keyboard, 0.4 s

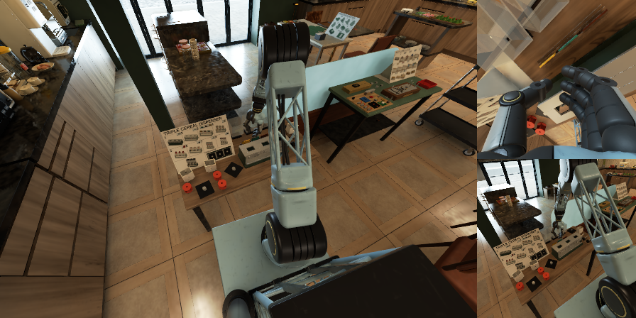R 95 769 810, -9 100 3, 95 10 -31, 14, tips 0 -20 176, 30 17 178, 0 17 178, -30 18 178. Base. Camera 938, 0 80 60, 100 0 0

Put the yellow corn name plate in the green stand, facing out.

> a8 f5 w5 e10
